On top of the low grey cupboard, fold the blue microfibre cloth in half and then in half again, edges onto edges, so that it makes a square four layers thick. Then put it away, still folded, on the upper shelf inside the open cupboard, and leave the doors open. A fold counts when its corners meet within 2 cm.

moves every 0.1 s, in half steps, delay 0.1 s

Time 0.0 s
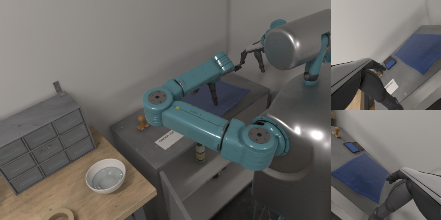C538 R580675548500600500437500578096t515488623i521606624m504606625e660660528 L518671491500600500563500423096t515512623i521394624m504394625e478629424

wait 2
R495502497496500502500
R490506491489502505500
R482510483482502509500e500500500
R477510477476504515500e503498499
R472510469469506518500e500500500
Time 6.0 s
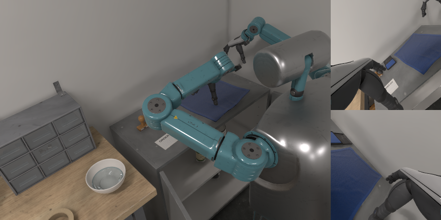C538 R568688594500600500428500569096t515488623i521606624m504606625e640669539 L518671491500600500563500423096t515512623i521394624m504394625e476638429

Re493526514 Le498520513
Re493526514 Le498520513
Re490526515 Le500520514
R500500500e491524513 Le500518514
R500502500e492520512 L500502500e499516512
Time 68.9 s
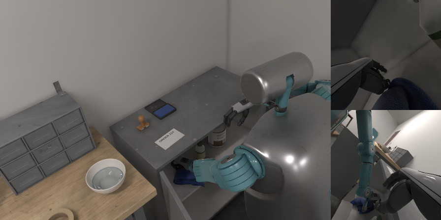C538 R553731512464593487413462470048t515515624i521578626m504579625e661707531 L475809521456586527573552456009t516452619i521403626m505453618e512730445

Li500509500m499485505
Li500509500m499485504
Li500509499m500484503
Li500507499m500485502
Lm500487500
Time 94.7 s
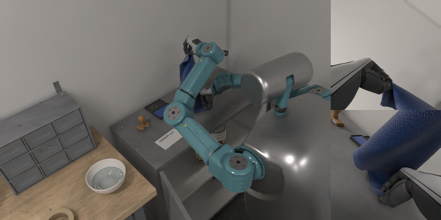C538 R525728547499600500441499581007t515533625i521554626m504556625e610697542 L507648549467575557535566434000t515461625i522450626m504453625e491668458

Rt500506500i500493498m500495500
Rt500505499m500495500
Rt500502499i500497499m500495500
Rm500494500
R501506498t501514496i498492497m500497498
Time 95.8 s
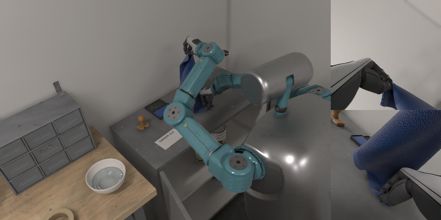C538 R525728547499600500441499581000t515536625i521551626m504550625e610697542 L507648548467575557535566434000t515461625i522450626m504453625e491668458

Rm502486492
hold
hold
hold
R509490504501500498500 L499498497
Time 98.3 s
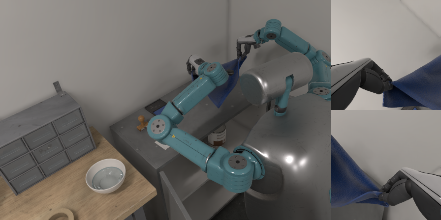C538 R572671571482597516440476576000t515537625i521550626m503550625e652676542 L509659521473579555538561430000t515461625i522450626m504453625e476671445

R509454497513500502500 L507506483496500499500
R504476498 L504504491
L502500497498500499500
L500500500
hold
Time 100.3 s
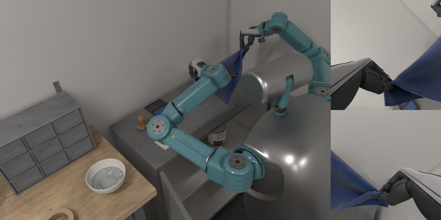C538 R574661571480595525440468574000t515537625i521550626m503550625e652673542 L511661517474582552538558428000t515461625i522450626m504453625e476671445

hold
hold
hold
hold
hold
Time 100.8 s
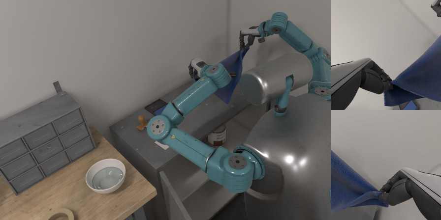C538 R574661571480595525440468574000t515537625i521550626m503550625e652673542 L511661517474582552538558428000t515461625i522450626m504453625e476671445

R499500504500502500500 L493500514500504500500
R497500508e501492498 L484500530500508500500
R495500511499502502500e501492498 L475500544500510500500
R498498513499504502500e497498501 L471500550499512502500
R497500515499504502500 L466500557499514502500
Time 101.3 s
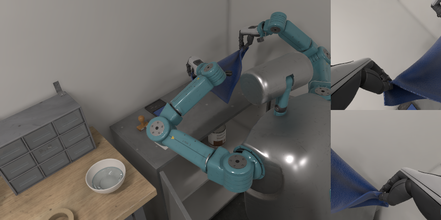C538 R573661572480595525441468574000t514537625i521550626m503550625e652672542 L508661523477582553535557426000t515461625i522450626m504453625e475672444

R495500514499504502500 L467500560502514501500
R497498515499504502500 L467500560502514501500
R497498515499504502500 L469500561501516503500
R495502514500506500500 L472502563502514501500
R498504511500506500500 L477504562502512501500
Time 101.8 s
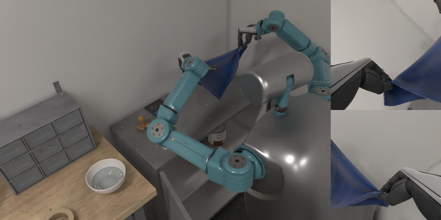C538 R572661576480595524444469577000t514537625i521550626m503550625e650672543 L499661539482582554524557422000t515461625i522450626m504453625e475675444

R501504510500506500500 L480506561502510501500e515494517
R502506508500508500500 L486506560503510502500
R502508508500510500500 L489508560503508502500
R503508507500510500500 L493508560503506502500
R503508507500508500500 L494508559503504502500
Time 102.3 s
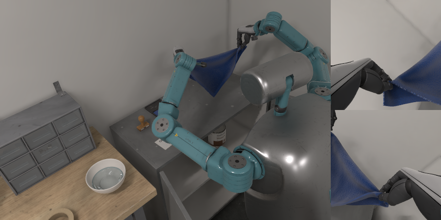C538 R572663579482595525450469581000t514537624i521550626m503550625e648672543 L494663555487581557516558420000t515461625i522450626m504453625e480674450

R503510507501508498500 L492510558503506502500
R503510507501510498500 L491510559503506502500i495530482
R503510507500510500500 L492512558504506501500e540480530
R503514502500510500500 L493514553503506499500e541472525
R502518494500508500500 L494516542502506501500e537476520
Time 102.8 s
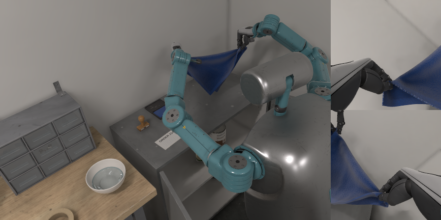C538 R573665581484595527457469585000t514537624i521550626m503550625e648673543 L492665572489580559511560421000t516461625i522450626m504453625e491671458

R502524482500506500500 L495522514500506500500i495530483e504494501
R502528472 L497526483498506499500e468512483
R501526467500502500500 L497528469497504498500
R501524467 L501526467497504498500
R502522468500502500500 L501522467497504498500
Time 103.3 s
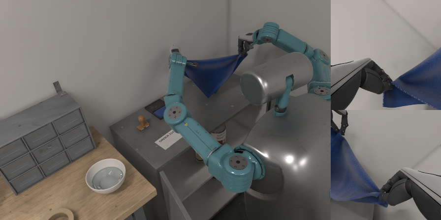C538 R573672576486595528461469587000t514537624i521550626m503550625e650675543 L491671573492580559508560420000t516461625i522450626m504454625e490670457

R501518467 L499518466495504497500
R499516466500504500500 L501516467497504498500
R501516467 L502516468497504498500
R500514471498502499500 L500514471497504498500
R501512477498502499500 L500512476
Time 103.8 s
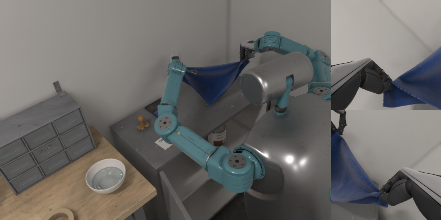C538 R574677567486595529463468587000t514537624i521550626m503550625e652677542 L492677564496582557506557418000t516461625i522450626m504454625e481676450

R502506487 L500508486498502499500
R501502496
hold
hold
hold
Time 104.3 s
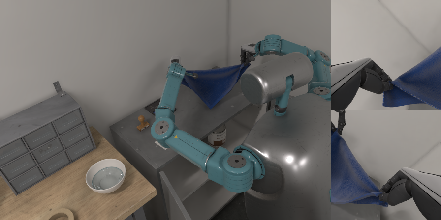C538 R574678564486595528464469588000t514537624i521550626m503550625e651677542 L492678561497583556505556417000t516461625i522450626m504454625e478677448

hold
hold
hold
hold
hold
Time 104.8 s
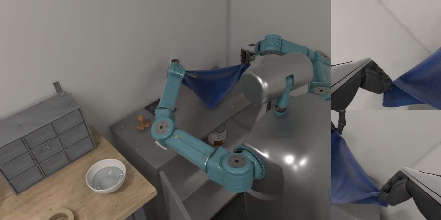C538 R574678564487595528464469588000t514537624i521550626m503550625e651677542 L492678561497583556505556417000t516461625i522450626m504454625e478677448

hold
hold
hold
hold
hold
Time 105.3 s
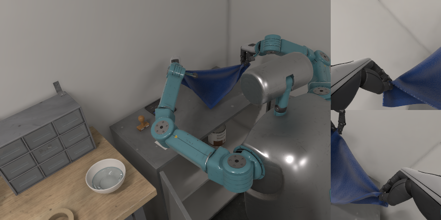C538 R574678564486595528464469588000t514537624i521550626m503550625e651677542 L492678561497583556505556417000t516461625i522450626m504454625e478677448

hold
hold
R499512509499502497500 L499512509497500501500
R499524516498504496500 L499522519494498501500
R497532519498504496500 L500530522492498502500
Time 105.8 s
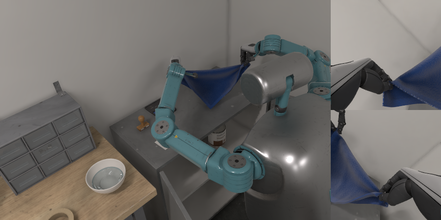C538 R574679564487595528464469588000t514537624i521550626m503550625e651677542 L492679562497583555505556417000t516461625i522450626m504454625e479677448

R498532518498504496500 L501530520492498502500
R499534516496504495500 L499532516493498500500
R500534514495504497500 L498536513491498499500
R500536507494502498500e509506497 L501538510491500499500
R499538502494500498500e512508496 L501538503491500499500
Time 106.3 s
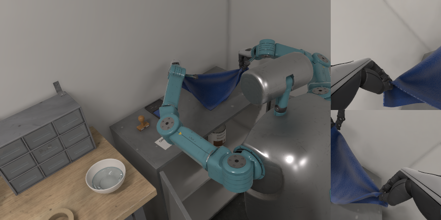C538 R573688569492596525466474590000t514537624i521550626m503550625e651680542 L491688566496587549507549413000t516461625i522450626m504454625e484678453

R500540500494500498500e511510495 L500538500491502499500
R500540500493502500500 L500538500491502499500
R500534500493502500500 L500534500493502500500
R500528500494500498500 L500528500493500500500
R500516500 L500516500
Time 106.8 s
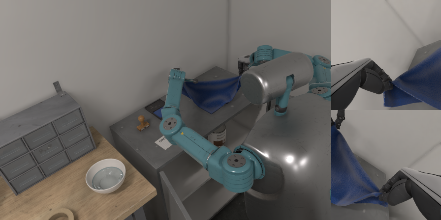C538 R573698569493598519467480592000t514537624i521550626m503550625e654683541 L492698567497591542506542409000t516461625i522450626m504454625e486681454

hold
hold
L498500499
hold
L500500500
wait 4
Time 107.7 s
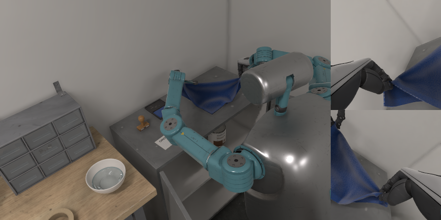C538 R573701569494598518466481592000t514537624i521550626m503550625e654683541 L491700566497591540507540409000t516461625i522450626m504454625e486681455

hold
R500512500498500499500 L499514502497500501500
R501522503497500498500 L501528503493500500500
R499530504494502498500 L501536503491502499500
R499532504494502498500 L499536504493502500500
R501532503494500498500t507543476 L498538503493500500500
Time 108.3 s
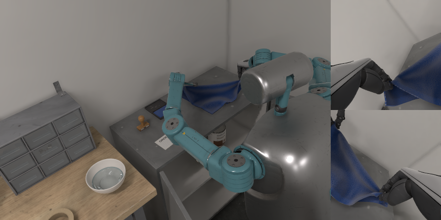C538 R573705569495599515467484593000t514537625i521550626m503550625e654685541 L491706567498593536506536407000t516461625i522450626m504454625e488683456

R501532503494500498500 L501538503491500499500
R501532503494502498500 L501538503491500499500
R499532504 L499538504491500499500
R499532504496500499500 L499538504490500501500e519496511
R501530503494500498500 L501536503492500502500e515490510
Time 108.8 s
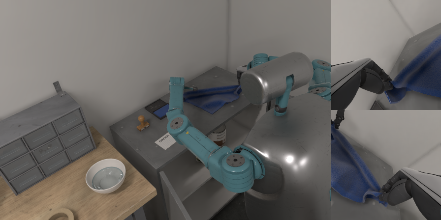C538 R573714570496599510467489594000t514537625i521550625m503550625e655687540 L491717568499596528507528404000t516461625i522450626m504454625e492685459

R501524503 L499528502494500501500e512494508
R499518502497500498500 L499522502496500499500e512498508
R500510500 L502512501
R500504500 L500504500
hold
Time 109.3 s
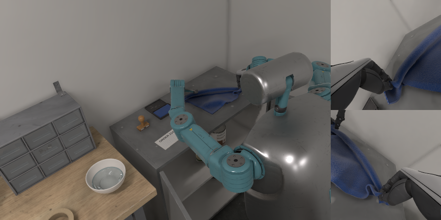C538 R574719570498600507467493594000t514537625i521550625m503550625e655689540 L492723568498597524506525403000t516461625i522450626m504454625e495684461

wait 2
Lt505459477i496528484m501511493
Lt503475488i498514493m500500497
Lt500503498i500489500m500487499
Lt500520500i500477500m500475501
Lt500523500i499477500m500477501
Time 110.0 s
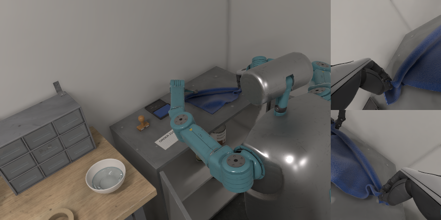C538 R574719570498600507467493594000t514537625i521550625m503550625e655689540 L491723568498597524506525403000t515461624i521448626m504450624e495684461

Li499480499m500481501
Lt500508500i500493499m500492500
Lt500501500i500499500m500497500
hold
hold
hold
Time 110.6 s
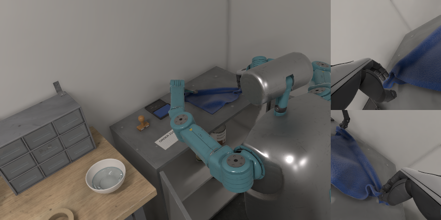C538 R574719570498600507467493594000t514537625i521550625m503550625e655689540 L491723568498597524506524403041t515481624i521425625m504425625e495684461

L500498500e499490502
L500496500e499488502
L499494502
L500494500
L500488500
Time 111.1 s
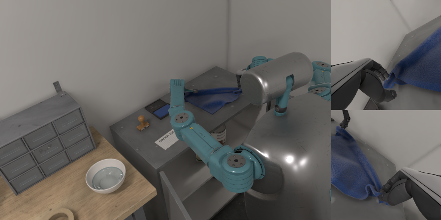C538 R574719570498600507467493594000t514537625i521550625m503550625e655689540 L491722568498597524506524403041t515481624i521426626m504425625e495682461

L501478498
L505468496
L511460491498502499500
L527460482496504499500e481470489
L545470472491504499500e479470488
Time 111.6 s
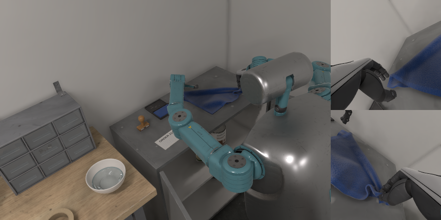C538 R573719570498600507467493594000t514537625i521550625m503550625e655689540 L493714566499597524506524403041t515481624i521426626m504425625e493679460

L564488466487504498500e483480489
L575504461486506500500e488488492
L580510460486506500500e493490496
L580510457484506499500e500490500
L576516459484506499500e505494503
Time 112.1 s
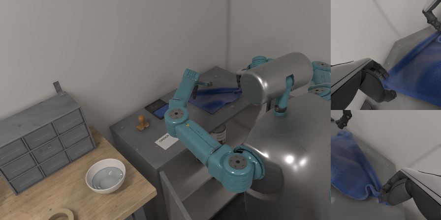C538 R574719570498600507467493594000t514537625i521550625m503550625e655689540 L512713556500599512501512401041t515481624i521426626m504425625e489674457

L571522463486506500500
L564528466488506499500
L555534469491506499500
L543532476493504500500
L531524482494502501500
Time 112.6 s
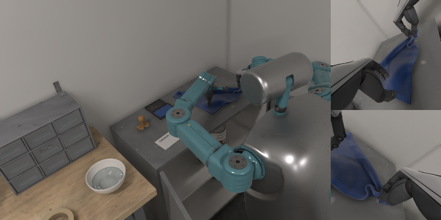C538 R573719570498600507467493594000t514537625i521550625m503550625e655689540 L529720547500600502496502400041t515481624i521426626m504425625e491674458

L517512492
L504504498498502499500
hold
hold
L498504499
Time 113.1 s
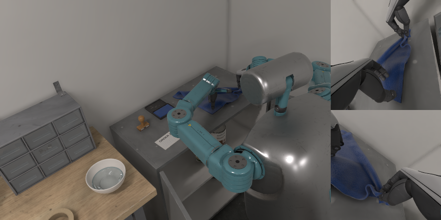C538 R574719570498600507467493594000t514537625i521550625m503550625e655689540 L532722545500600500495500400041t515481624i521426626m504425625e491676459

L495520497
L492532497
L494530498
L498520499
L501514498m500501500
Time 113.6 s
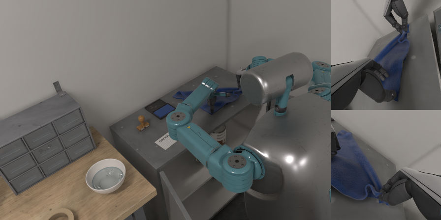C538 R574719570498600507467493594000t514537625i521550625m503550625e655689540 L531728544500600500495500400041t515481624i521426626m504425625e490679458

L500510500
L500508500m500500501
hold
Lt500499500
Li501500500
hold
Lm500499501
Lt500496500i500504500m500503501
Lt500495500i500505500m500504501
Lt500495500m500505500
Lt500495500i500505500m500505500
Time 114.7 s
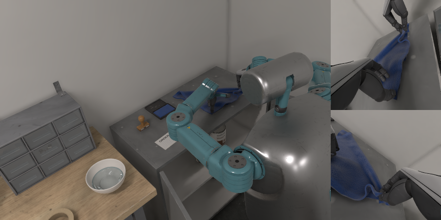C538 R574719570498600507467493594000t514537625i521550625m503550625e655689540 L531728544500600500495500400034t515478624i521430625m504429625e490679458

Lt500496500i500505500m500505500
Lt500496500i500505500m500505500
Lt500495500i500505500m500505500
Lt500495500i500505500m500505500
Lt500495500i500506500m500505500
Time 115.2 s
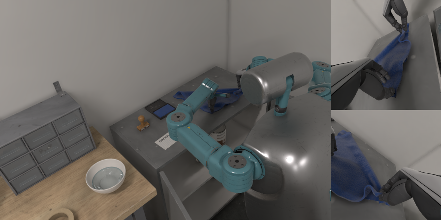C538 R574719570498600507467493594000t514537625i521550625m503550625e655689540 L531728544500600500495500400022t515473625i521436626m504436625e490679458

Lt500495500i500506500m500505500
Lt500495500i500506500m500505500
Lt500495500i500506500m500505500
Lt500495500i500506500m500505500
L500508500500500500500t500494500i500506500m500505500
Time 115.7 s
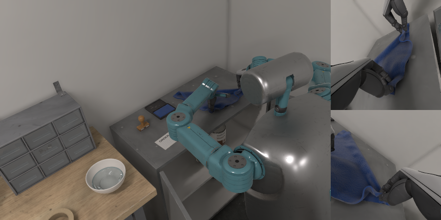C538 R574719570498600507467493594000t514537625i521550625m503550625e655689540 L531728544500600500495500400008t515467625i521444626m504443625e490679458

Lt500494500i500507499m500505500
Lt500493499i500507498m500505500
Lt500497499m500505500
Li499504499m500505500
Lt501493498m500501499
L499506497t502477492i498514494m500505496
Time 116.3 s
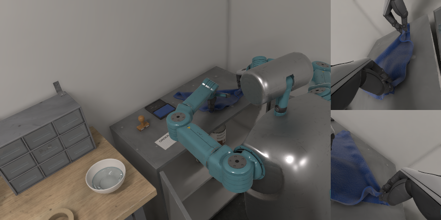C538 R574719570498600507467493594000t514537625i521550625m503550625e655689540 L531728545500600500495500400001t515465625i522449626m504450626e490679458

Lt505463483i497524488m501510493
L500508500t506456475i496529483m501513492
Li495529484
hold
Lt506458476
hold
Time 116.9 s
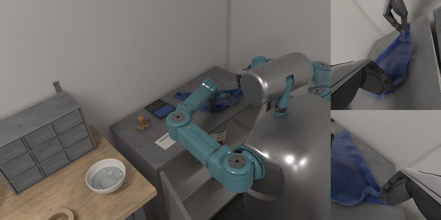C538 R574719570498600507467493594000t514537625i521550625m503550625e655689540 L531728544500600500495500400000t515462625i522448626m505450624e490679458

hold
R495490504500498500500 L495490497503496499500
R491476506502494501500 L489470495504492501500
R487464508503492502500 L483450493509490501500
R483456510503490502500e488482507 L479438495512488501500
R476446518506486502500 L471430500513488499500
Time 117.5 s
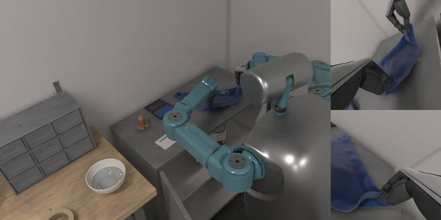C538 R571713572496600508463491592000t514537625i521550626m503550625e654688541 L528720543500600505501505400000t515462625i522448626m505450625e488677456

R470440523509482504500 L465426505514490500500
R468434526513480506500 L461422512516490501500e486464486
R464430529512480508500 L460420516516490501500e488460485
R463428530512480508500 L459420518516490501500
R462428532513478509500 L457420517516490501500
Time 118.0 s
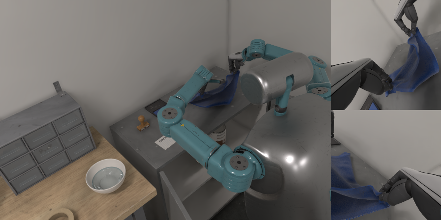C538 R563696579489598516448481583000t514537624i521550626m503550625e648684543 L518700546499598519511519402000t515462625i522448626m505450625e483667452

R462428532514478512500 L457420517518490502500i496530483
R464430531512480511500 L459420518518490502500
R463432533514480512500 L457424521518490502500
R461436536514482512500 L457428524519490503500
R463438540515484513500i496471483 L458434530519490503500e509478501
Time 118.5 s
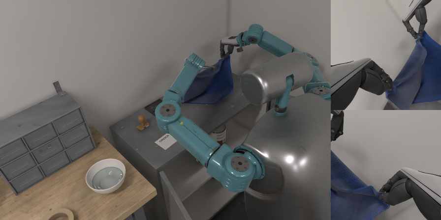C538 R552677588476594524436466569000t515538624i521550626m503550625e640679545 L506678552494594534519535408000t514462625i522448626m505449625e482661450

R462442542516486516500 L458438534519490503500e512480503
R463448545516490516500e472486503 L458444537521490505500e514486507
R461452546516492516500 L459450540521490505500e518490512
R463454548517494518500 L459454543521490505500
R465460549517494518500 L460458545520490506500
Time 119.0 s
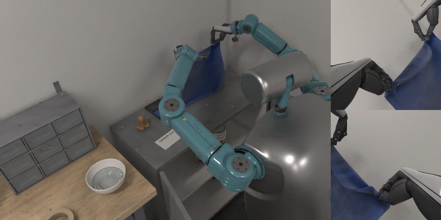C538 R541661600461586533435449556000t515538624i522551626m503550625e630675547 L495662563487586550526552418000t514462624i522448626m505449625e486656451

R468464548517496518500 L463462545520490506500
R469466542515496517500 L467466538518490505500
R476474532513496513500 L475474529514492505500e530490516
R483482522509498508500 L483482522511494505500e525486510
R492492512504500505500 L489490512
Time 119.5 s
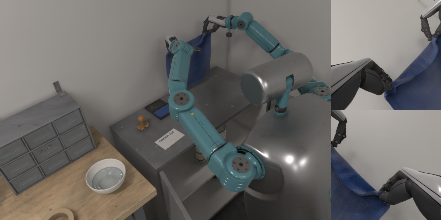C538 R532652611448575542441434546000t515539624i522552626m503550625e621674547 L486653573479577561529564429000t514462624i522448626m505449625e495655457

hold
L500500500
hold
hold
hold
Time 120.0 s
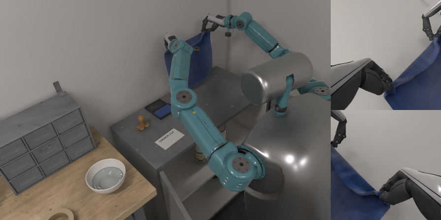C538 R532652612447574542442432545000t515539624i522552626m503550625e620673546 L485652574478575562529566431000t514462624i522448626m505449625e497654458

hold
hold
hold
hold
hold
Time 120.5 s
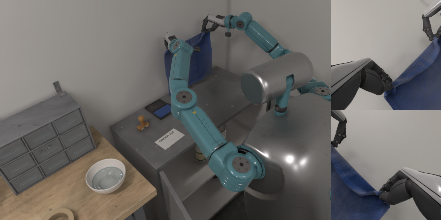C538 R532652612447574542442432545000t515539624i522552626m503550625e620673546 L485652574478575562529566431000t514462624i522448626m505449625e497654458

hold
hold
hold
hold
hold
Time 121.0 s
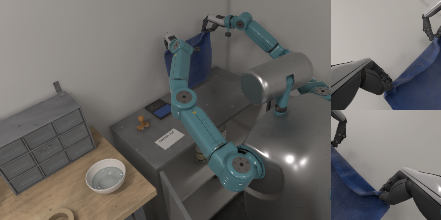C538 R532652612447574542442432545000t515539624i522552626m503550625e620673546 L485652574478575562529566431000t514462624i522448626m505449625e497654458

hold
hold
hold
hold
hold
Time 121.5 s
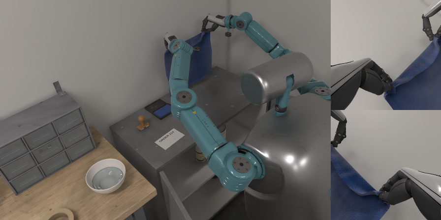C538 R532652612447574542442432545000t515539624i522552626m503550625e620673546 L485652574478575562529566431000t514462624i522448626m505449625e497654458

hold
hold
hold
hold
R507516493498498499500 L507516493498498499500
